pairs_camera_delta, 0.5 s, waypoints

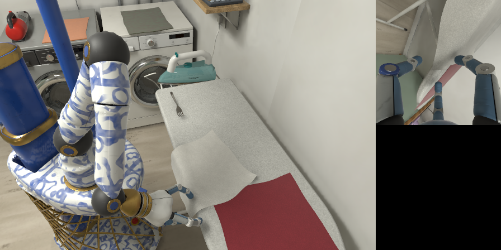R 1 251 741, 72 32 61, 62 -68 -38, 74, tips 0 -45 147, 39 22 147, -39 22 147. Camera 1578, 0 -73 -69

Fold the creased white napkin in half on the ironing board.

position x=+18 y=-4 z=+4 rotation rx=+0.0 ry=+0.3 rz=+0.4 grip=-13 thumb thumb_x=+0 thumb_y=+8 thumb_z=+0 index index_x=-6 index_y=-3 index_z=+0 middle middle_x=+7 middle_y=-3 middle_z=+0
